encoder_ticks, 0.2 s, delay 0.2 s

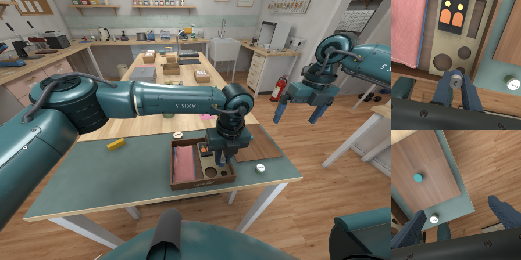R joints 114 72 -102 100 -81 100 -142, 425 -401 164, 0 -1 -100, -19 -98 1, 110. L joints 98 -9 -95 83 -81 85 -89, 360 -139 83, 0 1 -100, -1 -100 -1, 20. Torso joints 382. Base. Camera 112 -14 438, 75 -12 -66, -16 -99 0
3351,2870,883,3183,1125,3185,433,110,3160,1942,967,2994,1121,3017,1038,20,382,0,0,2048

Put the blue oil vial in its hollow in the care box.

3351,2870,883,3183,1125,3184,433,110,3135,1909,946,2980,1101,2992,1055,0,382,0,0,2048
